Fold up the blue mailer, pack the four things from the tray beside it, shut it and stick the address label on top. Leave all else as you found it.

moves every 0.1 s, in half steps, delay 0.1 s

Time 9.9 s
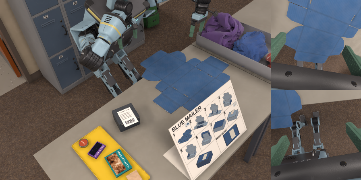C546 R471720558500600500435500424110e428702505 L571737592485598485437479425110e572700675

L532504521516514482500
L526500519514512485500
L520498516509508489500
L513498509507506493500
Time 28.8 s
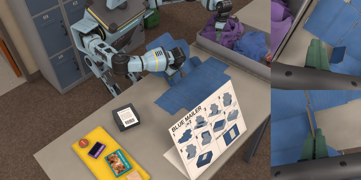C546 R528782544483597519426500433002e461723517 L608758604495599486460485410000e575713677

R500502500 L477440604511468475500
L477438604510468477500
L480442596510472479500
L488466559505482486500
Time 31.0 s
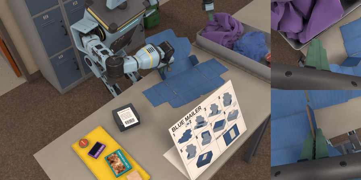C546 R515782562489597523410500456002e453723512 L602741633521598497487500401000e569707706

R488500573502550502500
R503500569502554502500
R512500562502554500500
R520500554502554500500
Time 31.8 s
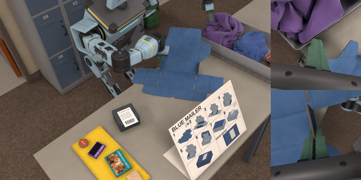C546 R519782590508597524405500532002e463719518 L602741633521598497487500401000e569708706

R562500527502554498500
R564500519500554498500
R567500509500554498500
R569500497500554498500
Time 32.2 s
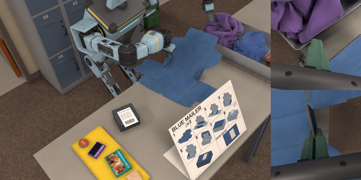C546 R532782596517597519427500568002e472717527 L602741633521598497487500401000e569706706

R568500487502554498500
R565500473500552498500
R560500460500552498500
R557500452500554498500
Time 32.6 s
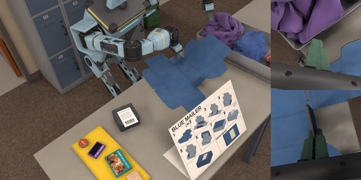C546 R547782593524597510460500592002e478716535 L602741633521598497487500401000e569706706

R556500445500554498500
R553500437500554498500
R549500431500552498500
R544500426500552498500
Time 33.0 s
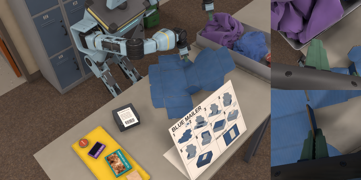C546 R559782581526597500501500600002e480717539 L602741633521598497487500401000e569706706

R538502428498550500500
R521502454498530500500
R507500487
hold
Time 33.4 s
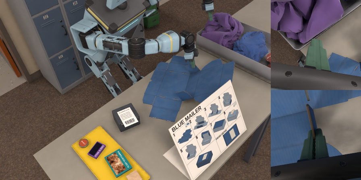C546 R567782567524597492534500594002e482718542 L602741633521598497487500401000e569706706

hold
R500500500500500498520
hold
hold
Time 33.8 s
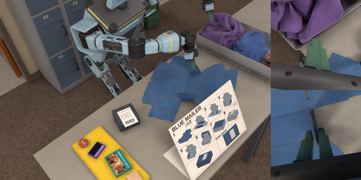C546 R567782567524597491534500594019e482718542 L602741633521598497487500401000e569706706

hold
R498482502
R494446503
R490422503e489448493
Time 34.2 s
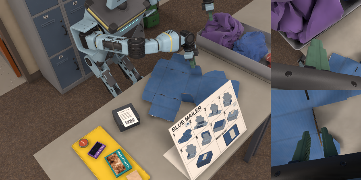C546 R567779567525597491534500594022e482717542 L602741633521598497487500401000e569706706

R487416505
R490436503500496500484 L485504492500494502500
R494470501500492500500 L458514478498486504500
R494498495498480504483 L439524468498480504500
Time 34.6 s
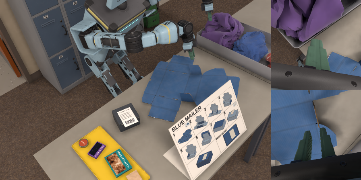C546 R564763568525596491532500595010e480707540 L599742632520598498490499400000e569706706

R491504491495460506500 L433526467498478504500
R485504488495444508500 L433524467495478506500
R481504486495436508500 L431524467495478506500
R481504486495434506500 L433524467497478506500
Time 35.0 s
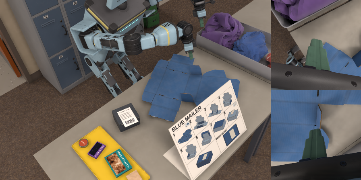C546 R562764566523597496499504600000e478708538 L585747624517599498507497400000e570707702

R483504486496434504500 L433524467497478506500e505490468
R483504486496434504500 L433524467497478506500
R481504486496434502500 L435524467497480506500
R481504486496434502500 L433524467497478506500
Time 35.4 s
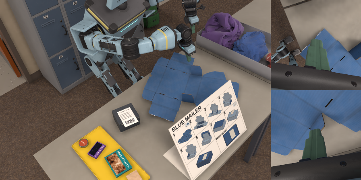C546 R558765563519598503451507587000e475711533 L570753616513599499524496403000e572705695

R482506484496434500500 L433524467497478506500
R483504486498434498500 L433524467498478504500e503490452
R483504486500434498500 L433526467498478504500
R481504486498434498500 L435524467497478506500
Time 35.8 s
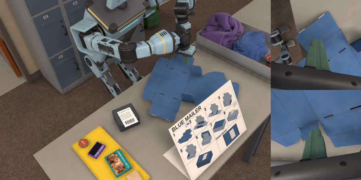C546 R554766560516598510415509551000e472714528 L555758609511599499540495408000e573704684

R481504486498432496500 L433524467497478506500
R483502488501434494500 L435522467497478506500
R481504486501434492500 L433524467499478506500e492496437
R481504486501434492500 L433524467500478504500
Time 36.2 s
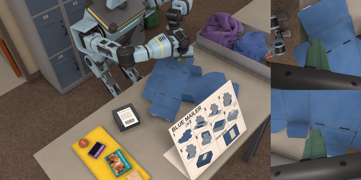C546 R550766557513598517401512503000e469717524 L540764602506600500555496417000e573704672

R481504486503434492500 L433524467500478504500
R483504486503434490500 L435524467499478506500
R483504486503436488500 L435524467499478506500
R481504486503434486500e485508486 L433524467498478504500
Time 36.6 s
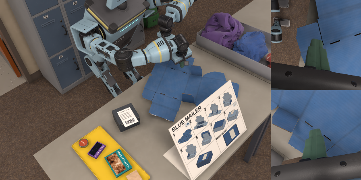C546 R546767553509597524413519455000e466720521 L525769594503600501569498428000e570705657

R481502486504434484500 L433524467500478504500e475500435
R485502488503452488500 L450518475500484504500e479500452
R492502495502476496500 L477508488500492502500
hold
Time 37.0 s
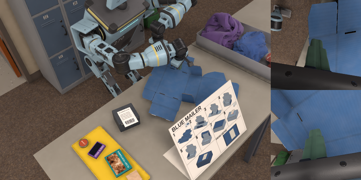C546 R542768551506595530440528425000e463723518 L513774588500600501578500438000e566705643

hold
hold
hold
hold
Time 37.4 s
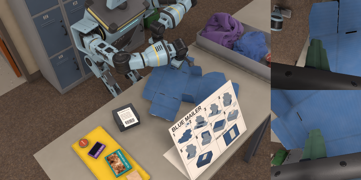C546 R542768551505595530441528424000e463723519 L513774588500600501579500438000e565706643

L500500500 B500497502
B500493506
B499487511
B499482516
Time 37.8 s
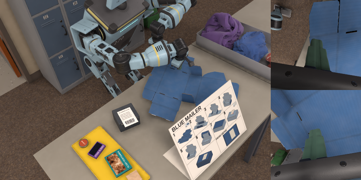C546 R542768551505595530442527424000e463723518 L512774587500600500579500439000e565706643

B499477520
B500473523
R500500498 B500470525
B499468528
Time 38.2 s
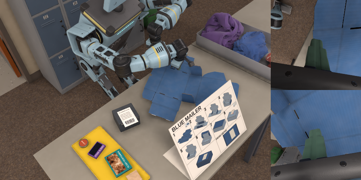C546 R541768550503595531447527420000e464723512 L508774584500600500583500444000e558706643

B499466530
B499465530
B500465530
B500465530
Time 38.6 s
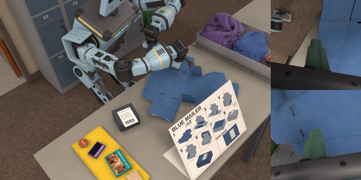C546 R539768548500595531454527415000e466723504 L503774579500600500588500452000e547706643

B499466529
B499469527
B500472524
B500476521
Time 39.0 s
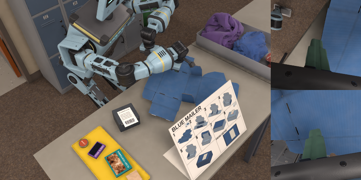C546 R537768546498595531462528412000e468723496 L499774574500600500592500460000e537706641

B499481517
B499485513
B500490509
B500495504
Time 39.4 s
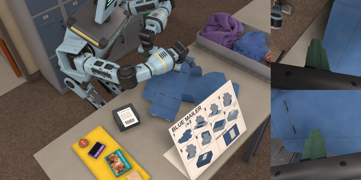C546 R536768545496595531466528410000e470723491 L497774571500600500593500464000e531706640

hold
hold
hold
hold
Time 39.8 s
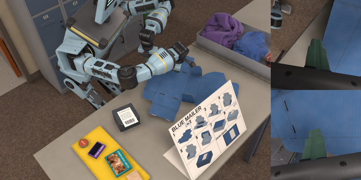C546 R536768545496595531466527410000e471723490 L497774571500600500594500465000e530706639

hold
R500536500 L496530498
R498572500 L494558497
R498588500 L492570495
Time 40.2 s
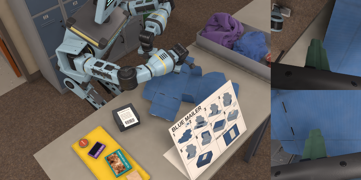C546 R536771545496595530466527410000e471724490 L497776571500600500594500465000e530707639

R500584500 L492568495498498500500
R498586502 L492568495
R498580500 L492562497e498532480
R498558500 L494544497
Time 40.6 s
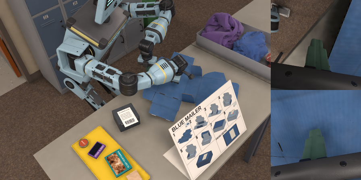C546 R536792545496595531467528410000e470734490 L495793570500600500594500466000e531716635

R500532500 L498524500
R500518500 L500514500
R500520500 L502510500
R500520500 L502508500
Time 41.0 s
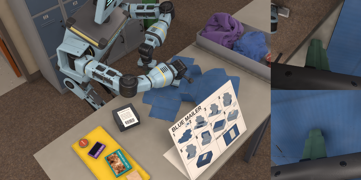C546 R536798545497595531467528410000e470739491 L494798570500600500594500466000e531720633

hold
hold
L515506495
L525504491
L529504491
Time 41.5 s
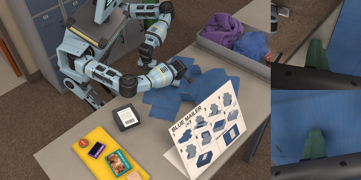C546 R536798545497595531467528410000e470739491 L495798569500600500594500465000e531720633

L521504494
hold
L508502497
hold
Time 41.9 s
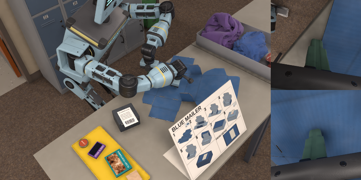C546 R536798545497595531467528410000e470739491 L498798568499600500594500465000e531720634

L508500497498500496500
L510494497497500492500
L510488497495500487500
L511484495494500481500
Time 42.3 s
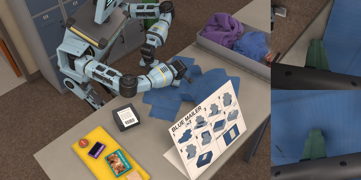C546 R536798545497595531467528410000e470739491 L498797568503600499594497465000e531719634

L511482493491500475500
L511480493489500471500
R496520502500498502500 L513480493487500470500e492466483
L515480491487500470500
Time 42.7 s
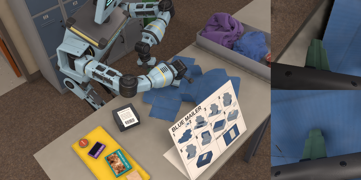C546 R536798545497595531467528410000e470739491 L499794568521598493592478466000e530715632

L521474490491502473500
L536466486498510482500
L552460483505520490500
L562468488513538493500
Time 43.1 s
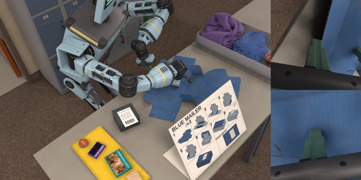C546 R537798544498595530468528410000e470738491 L503788567534593488585464462000e529709629

L556478500519554496500
L551484511520560502500
L552490520519560510500
R494518503500500504500 L554498522515560514500
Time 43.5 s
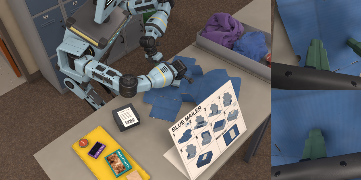C546 R537798544498595531468528410000e470738491 L515783567529595487563471428000e530703638

L552508523512562515500
L548516523509564515500
L544522521505564511500e503518545
L537528516502564502500
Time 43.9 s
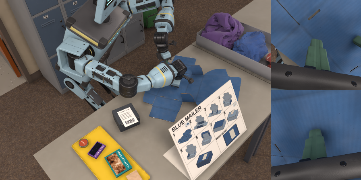C546 R537798544498595530467528410000e469738491 L527785573512598485525482405000e531706652

L531532509500566496500
L526534501503564492500
L521536496505558490500
L513528495503536492500
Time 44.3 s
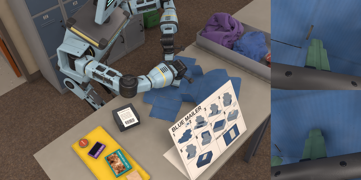C546 R537798544498595530467528410000e470739490 L532791574508598482482484403000e532712656

L506520499
L502510500500502500500
L500500500500498500500
L496486500500484502500
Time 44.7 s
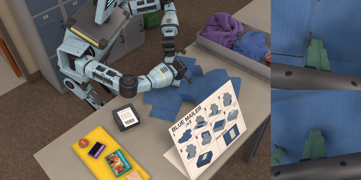C546 R537798544498595530467528410000e470739490 L534796574508598482466486407000e533714655

L492476501498472504500e500482504
L488472503497466506500e496476504
L486476501497464506500
L484480498500464504500
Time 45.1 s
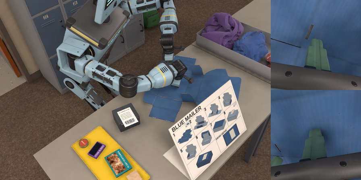C546 R537798544498595530467528410000e469738491 L532791574509598483487484402000e532711656

L484480498502468504500
L477482504507488507500
L473484509511510507500
L477492512514524505500
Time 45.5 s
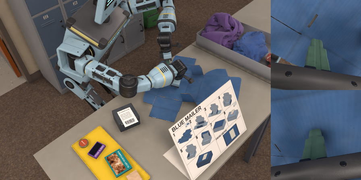C546 R537798544498595530467528410000e469738491 L527786575507599487503487401000e532708655

L483498512514532505500
L484502514512534505500
L480504518512534503500
L467512527510530503500
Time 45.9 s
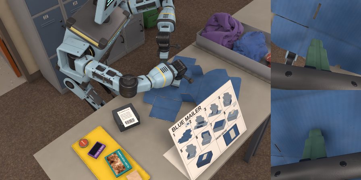C546 R537798544498595530467528410000e469738491 L523786577502600494483495402000e531707653

L456520536508524503500e499500506
L467536551e501506528
L490544561502504502500e501520548
L524536559e498520556
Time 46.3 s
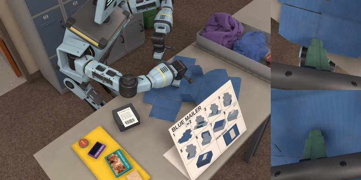C546 R537798544498595530467528410000e470738491 L515792587500600500466500406000e531708656

L554518544500500500500e495508550
L573504518
L577498498
L563482474
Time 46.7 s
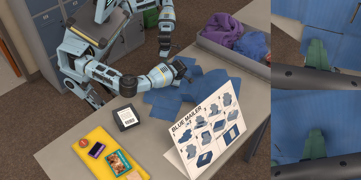C546 R537798544498595530467528410000e469738491 L527795594500600500465500406000e531711666

L547468455
L527468436
L508478426498500500500
L488496426487500505500e503504452
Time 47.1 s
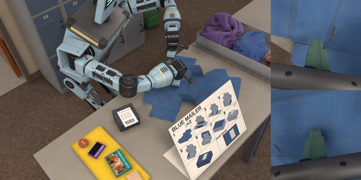C546 R537798544498595530467528410000e469738491 L536789583500600500465500406000e532710659

L469512428477500508500
L453524445479500508500
L443528464483500506500
L460520480
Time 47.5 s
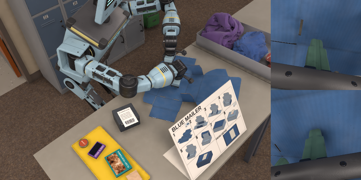C546 R537798544498595530467528410000e470739490 L528792570495599487466486407000e532713651

L492508497
L541506514508500497500
L583506529519500494500
L596494542521500494500e498484500
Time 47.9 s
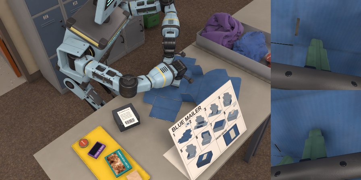C546 R537798544498595530467528410000e470739490 L530794571496599489465488407000e533715650

L589480555517500494500
L573480572511500495500
L555488588506500497500
L542494597
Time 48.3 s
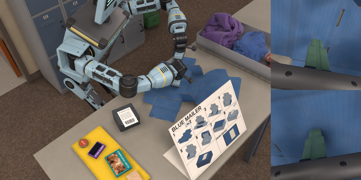C546 R537798544498595530467528410000e470739491 L548791584500600499465499406000e532712654

L536496598
L534496598e482496581
L534502596e480500572
L528526579e484514557
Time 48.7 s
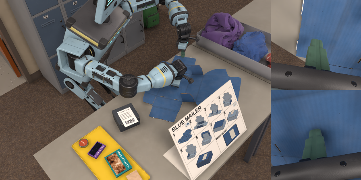C546 R537798544498595530467528410000e469738491 L555790604500600500465500406000e529712673

L520550560e490522535
L511548531
L505532511
L502514500
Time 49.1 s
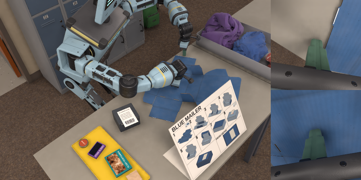C546 R537798544498595530467528410000e470739490 L560798617500600500465500406000e527716682

hold
hold
L479480492500486502500
R496520504 L452452481500472502500
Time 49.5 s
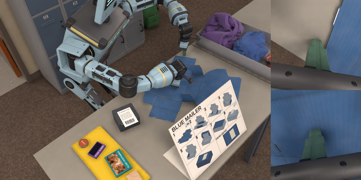C546 R537798544498595530467528410000e470739491 L560798617501600500465500406000e527716682

L427452470500462498500
R496520502 L409474468502454500500
L401486466500448500500e501480488
L403488466500448500500e504478478
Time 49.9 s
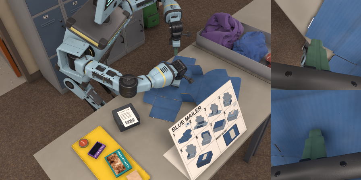C546 R537798544498595530467528410000e470739491 L541789611500600500497500400000e526712683

L403488466500448502500e507482473
L403488462500448502500e510482463
L410492452498444500500e514484445
R498522500 L418496441494442495500e516486427
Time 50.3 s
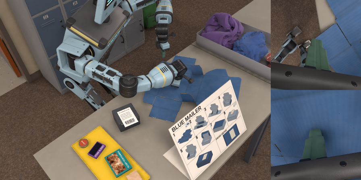C546 R537798544498595531467528410000e470739491 L519787603501600500537500407000e527707677

L433500427491440493500e515490411
L446506416489440491500e513490397
L457510411489442489500
L461514411487442487500
